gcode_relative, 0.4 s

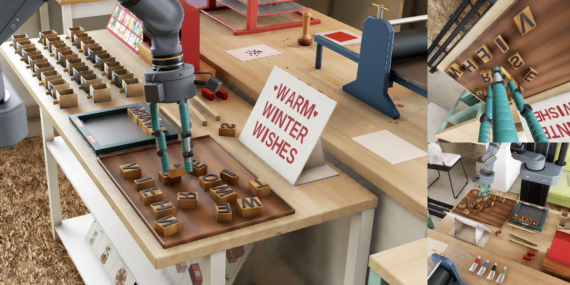R 417 -265 78, 3 -21 -98, -8 97 -21, 47. Base. Camera -115 -1456 766, 41 80 -44, 89 -45 1

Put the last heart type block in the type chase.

G91 G1 X14.1 Y85.4 Z2.6 A-0.3 B-0.1 C33.7 S37.9
